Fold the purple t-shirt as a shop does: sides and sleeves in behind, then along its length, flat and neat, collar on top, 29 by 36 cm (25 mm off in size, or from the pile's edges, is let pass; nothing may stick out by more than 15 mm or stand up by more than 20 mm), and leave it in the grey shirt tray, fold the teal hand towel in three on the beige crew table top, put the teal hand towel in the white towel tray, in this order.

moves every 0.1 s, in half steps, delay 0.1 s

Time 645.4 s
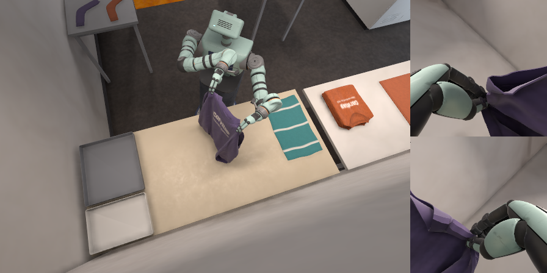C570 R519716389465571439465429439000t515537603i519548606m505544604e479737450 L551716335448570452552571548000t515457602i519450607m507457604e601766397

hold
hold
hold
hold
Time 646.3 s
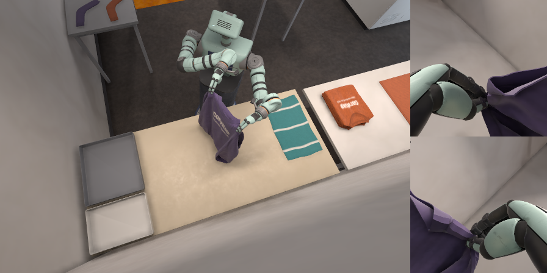C570 R519716389465571439465429439000t515537603i519548606m505544604e479737449 L552717336448571452552571548000t515457602i519450607m507457604e601766397

hold
hold
hold
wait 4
R503490500 L503480500
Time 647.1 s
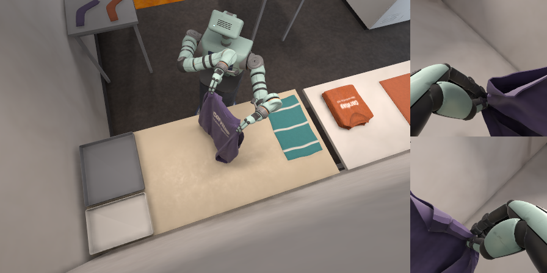C570 R519716389465571439465429439000t515537603i519548606m505544604e479737449 L552717336448570452552571548000t515457602i519450607m507457604e601766397

R506482495 L505462496500498500500
R506478495 L506456495
R506478495 L506458495500498500500
R508480493 L505458496
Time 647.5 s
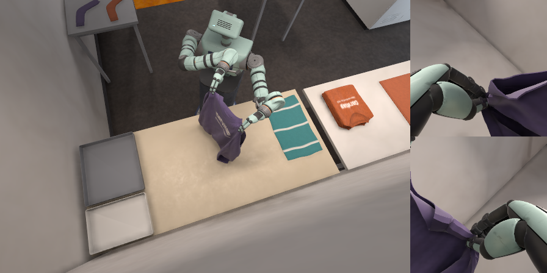C570 R520713387465571439465429439000t515538603i519548606m505544604e482733450 L553709333448571452552571549000t515457602i519450607m507457604e600757397

R508480493e506474510 L505456496497496500500
R506480495e508466512 L506456495
R506478495e509474511 L506456495500498500500
R506478495e512480508 L505456496500498500500
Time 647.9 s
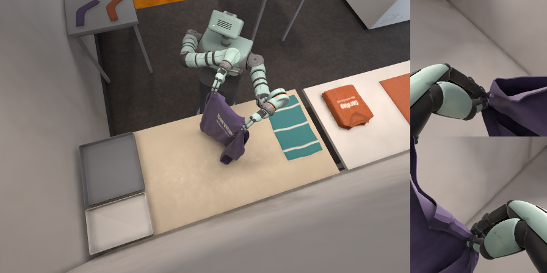C570 R522709384464571439465429439000t515538603i519548606m505544604e484727453 L555700331449571451551571549000t515457602i519450607m507457604e598748398

R508480493 L505458496498496501500
R508480493 L506458495
R506480495 L506462495499498498500
R503486500 L503474500
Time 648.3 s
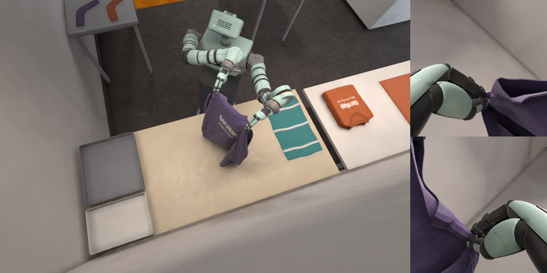C570 R524705382465571439465429438000t515538603i519548606m505544604e488724454 L556692329450571450550571550000t515457602i519450607m507457604e596737401

hold
R498496504
hold
hold
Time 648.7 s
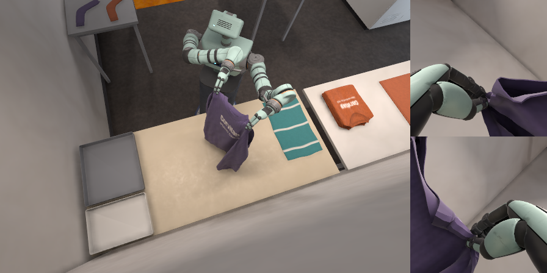C570 R524704382465571439465429439000t515538603i519548606m505544604e489724454 L556691329450571450550571550000t515457602i519450607m507457604e596736401

hold
L498496507
L494494508
hold
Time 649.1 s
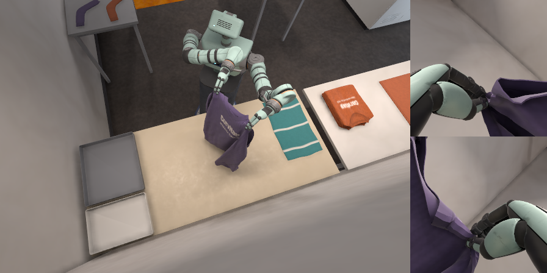C570 R524704382465571439465429439000t515538603i519548606m505544604e489724454 L556691329450571450550571550000t515457602i519450607m507457604e596736401

hold
hold
hold
hold
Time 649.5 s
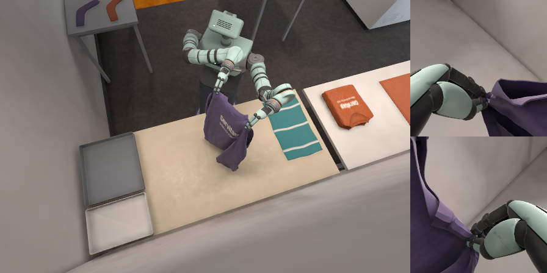C570 R524704382465571439465429439000t515538603i519548606m505544604e489724454 L556691329450571450550571550000t515457602i519450607m507457604e596736401

hold
B497503500
B490512500
B480523500
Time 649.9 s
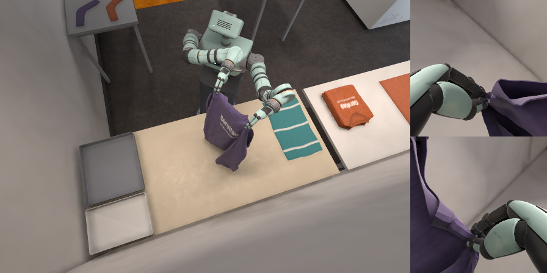C570 R526705382465571439464430439000t515538603i519548606m505544604e492724455 L557691330451571450551570550000t515457602i519450607m507457604e599736402

B472533500
B466540500
B464542500
B464541500
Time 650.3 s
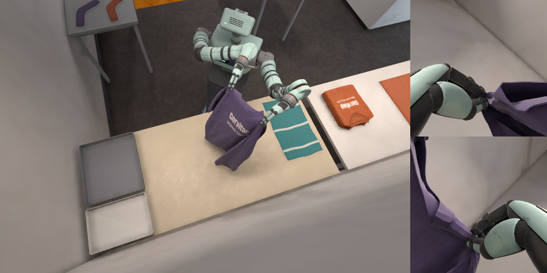C570 R549704389465570438465429439000t515538603i519548606m505544604e513723461 L581690337450570450550571550000t515457602i519450607m507457604e620736408

B468537500
B475530500
B484519500
B493508500
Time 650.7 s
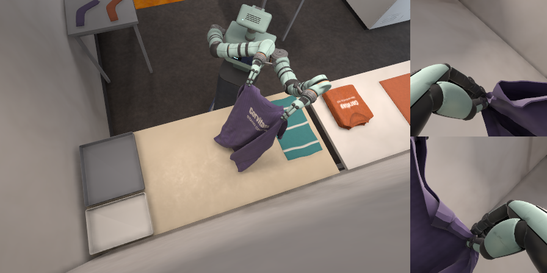C570 R566704394464570439465429439000t515538603i519548606m505544604e528724466 L598690341450571450550571550000t515457602i519450607m507457604e636736413

hold
L490496503500498500500
L500496506
hold
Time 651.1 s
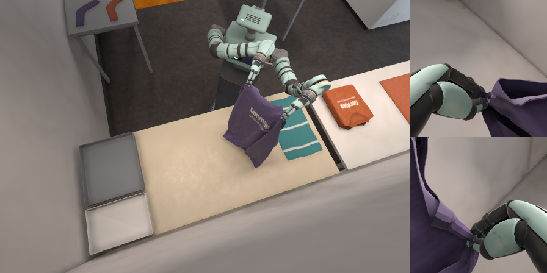C570 R564705393465571439465429439000t515538603i519548606m505544604e529724466 L595691340451571450550571550000t515457602i519450607m507457604e637736413

hold
hold
hold
hold
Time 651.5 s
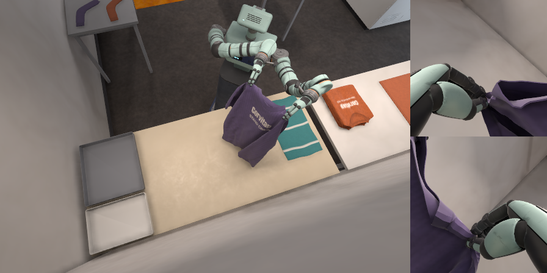C570 R566704394465571439465429439000t515538603i519548606m505544604e529724466 L597691341450571450549571550000t515457602i519450607m507457604e637736413

hold
hold
hold
hold
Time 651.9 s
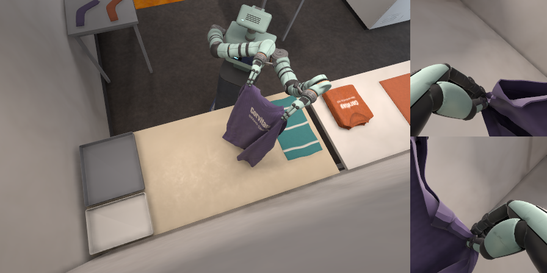C570 R565704393465571439465429439000t515538603i519548606m505544604e530724466 L596691341450571450550571550000t515457602i519450607m507457604e637737413

hold
hold
hold
hold
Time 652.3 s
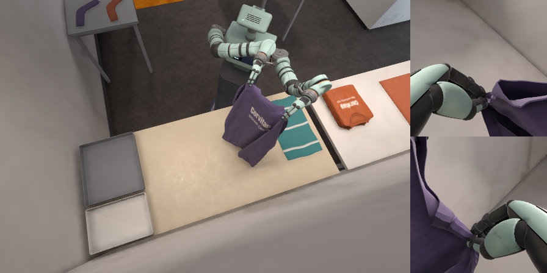C570 R565704394465571439465429439000t515537603i519548606m505544604e529724466 L597691341450571450550571550000t515457602i519450607m507457604e637736413

hold
hold
hold
hold
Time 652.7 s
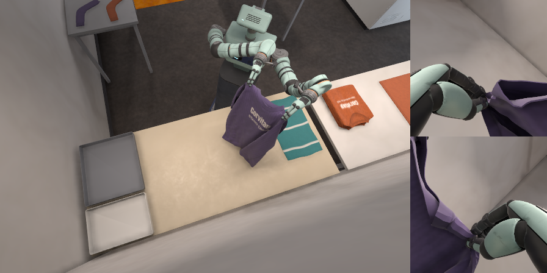C570 R565704394465571439465429439000t515537603i519548606m505544604e529724466 L597691341450571450550571550000t515457602i519450607m507457604e637736413

hold
hold
hold
hold
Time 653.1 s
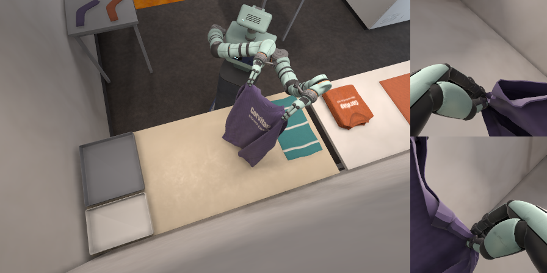C570 R565704393465571439465429439000t515537603i519548606m505544604e529724466 L597691341450571450550571550000t515457602i519450607m507457604e637736413

hold
hold
hold
hold
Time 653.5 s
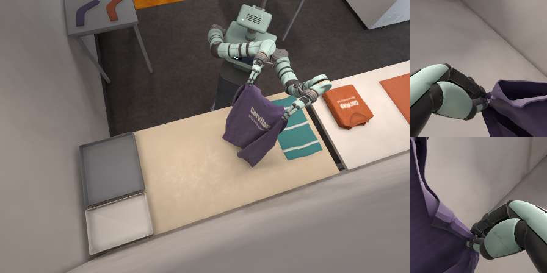C570 R565704394465571439465429439000t515537603i519548606m505544604e529724466 L597691341450571450550571550000t515457602i519450607m507457604e637736413

hold
hold
hold
hold
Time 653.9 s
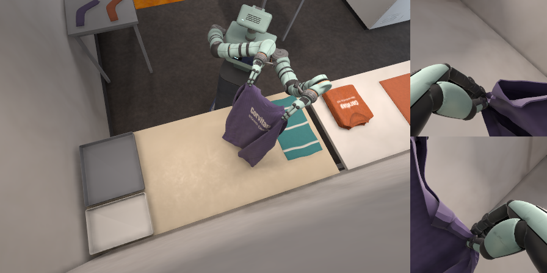C570 R565704394465571439465429439000t515537603i519548606m505544604e529724466 L597691341450571450550571550000t515457602i519450607m507457604e637736413

hold
hold
hold
hold
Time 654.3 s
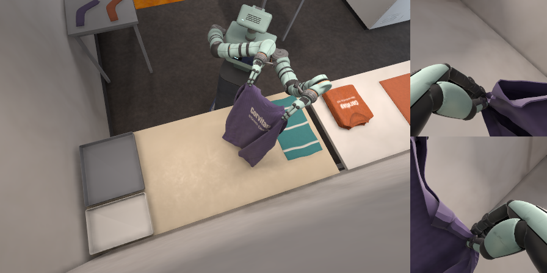C570 R565704394465571439465429439000t515537603i519548606m505544604e529724466 L597691341450571450550571550000t515457602i519450607m507457604e637736413

hold
hold
hold
hold
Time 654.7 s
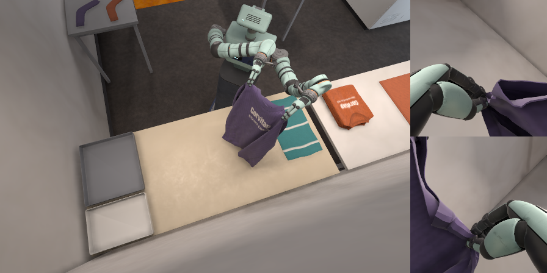C570 R565704394465571439465429439000t515537603i519548606m505544604e529724466 L597691341450571450550571550000t515457602i519450607m507457604e637736413

R491496508 L492506507
R481496511 L484516506
R475498511 L478522505
R472498511 L475520508
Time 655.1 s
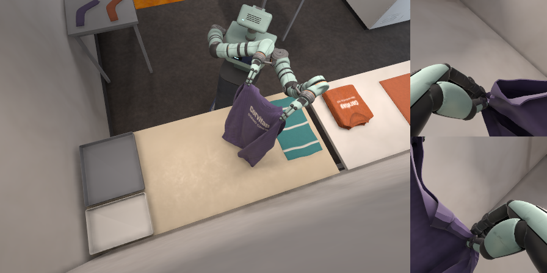C570 R561705395465571438465429439000t515537603i519548606m505544604e526724466 L593695341450571449550571550000t515457602i519450607m507457604e636741411

R471498509 L475520508
R472498511 L475520508
R472500511 L474520509
R469500510 L471520509
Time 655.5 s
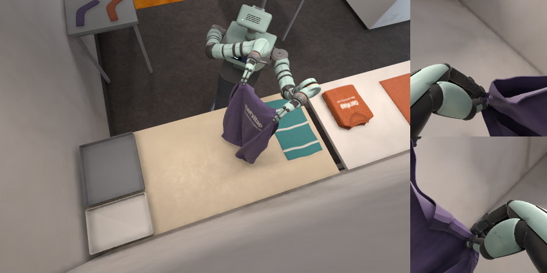C570 R555705396465570438465429439000t515537603i519548606m505544604e520726466 L587700342450571449549571550000t515457602i519450607m507457604e635747410

R465500511 L467522510
R462500511 L464522513500502500500
R461498513 L461524513
R458500512 L458524512
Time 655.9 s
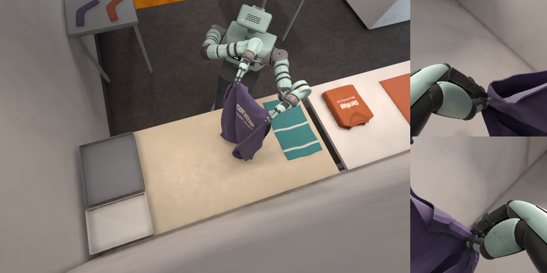C570 R548706397465571438465429439000t515537603i519548606m505544604e513728466 L580705343450571450550571550000t515457602i519450607m507457604e633753409

R456500514e461506510 L457524511
R455502512 L457520511
R458506510 L457520511
R461508507 L460518508
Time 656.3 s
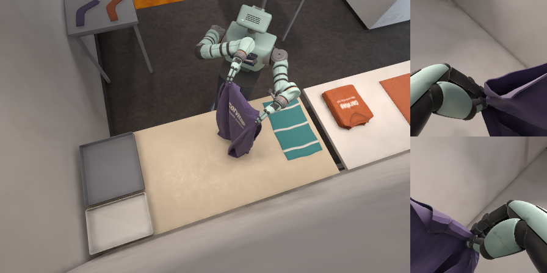C570 R537707398465571438465429439000t515537603i519548606m505544604e504730468 L570712345450571450550571550000t515457602i519450607m507457604e629758409

R461510504 L463514503
R463512503 L464512501
R466512500 L464512501
R466512500 L467510502
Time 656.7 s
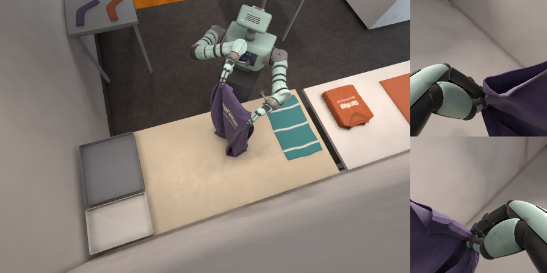C570 R529711398465571438465429439000t515537603i519548606m505544604e497734470 L562716344450571450550571550000t515457602i519450607m507457604e625759410

R467512502 L467510502
R467514502 L466510500
R467514499 L467508499
R469516498 L470508499
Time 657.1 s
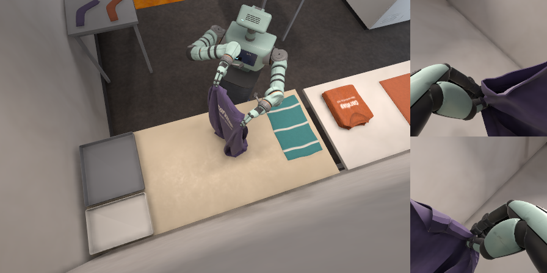C570 R523714397465571439465429439000t515537603i519548606m505544604e491737472 L555718343450571450550571550000t515457602i519450607m506457604e621760410

R469516498 L470508499
R472516498 L473508497
R484508500 L484502500
hold
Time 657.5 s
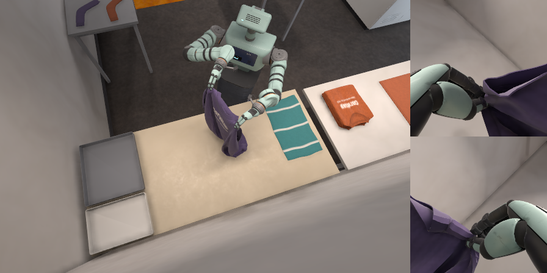C570 R517718396465571439465429439000t515537603i519548606m505544604e487741474 L550720342450571450550571550000t515457602i519450607m507457604e617759411

hold
R504496505
hold
L500496503
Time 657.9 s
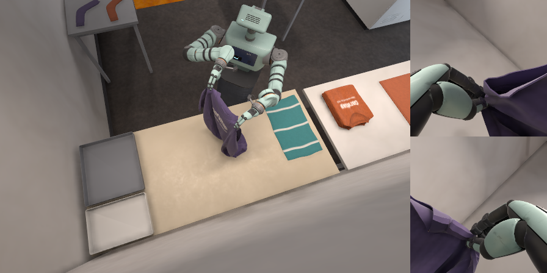C570 R517718396465571439465429439000t515537603i519548606m505544604e487741474 L550720342450571450550571550000t515457602i519450607m506457604e617759411

hold
hold
hold
hold
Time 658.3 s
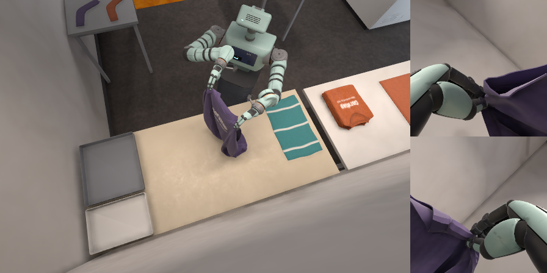C570 R517718396465571439465429439000t515537603i519548606m505544604e487741474 L550720342450571450550571550000t515457602i519450607m506457604e617759411

hold
hold
hold
hold
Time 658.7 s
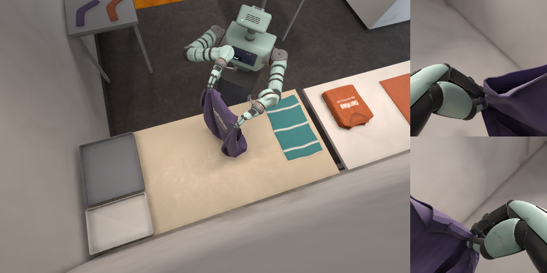C570 R517718396465571439465429439000t515537603i519548606m505544604e487741474 L550720342450571450550571550000t515457602i519450607m507457604e617759411

hold
hold
hold
hold
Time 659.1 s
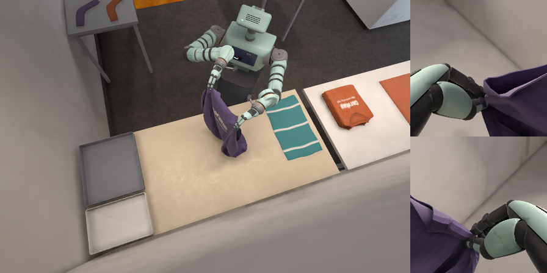C570 R517718396465571439465429439000t515537603i519548606m505544604e487741474 L550720342450571450550571550000t515457602i519450607m506457604e617759411

hold
hold
hold
hold
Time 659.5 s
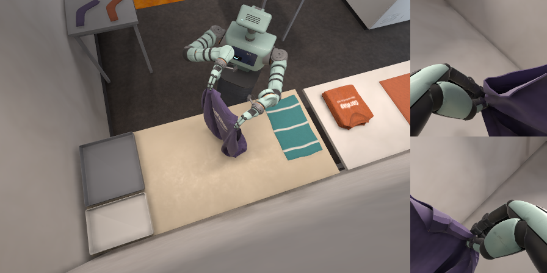C570 R517718396465571439465429439000t515537603i519548606m505544604e487741474 L550720342450571450550571550000t515457602i519450607m507457604e617759411

hold
hold
hold
hold
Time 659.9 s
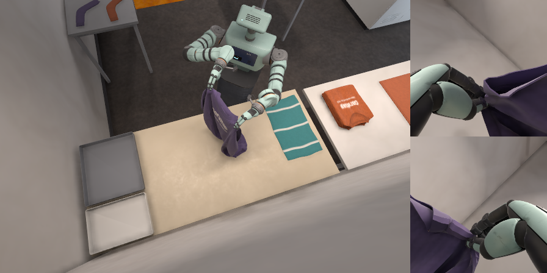C570 R517718396465571439465429439000t515537603i519548606m505544604e487741474 L550720342450571450550571550000t515457602i519450607m507457604e617759411

hold
hold
hold
hold
hold
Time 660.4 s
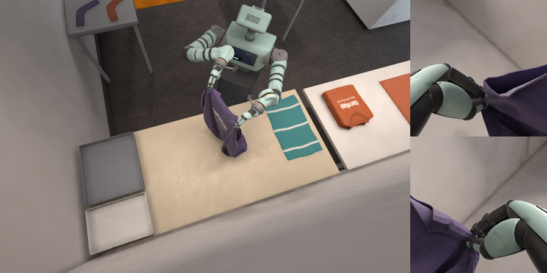C570 R517718396465571439465429439000t515537603i519548606m505544604e487741474 L550720342450571450550571550000t515457602i519450607m507457604e617759411

hold
hold
hold
hold
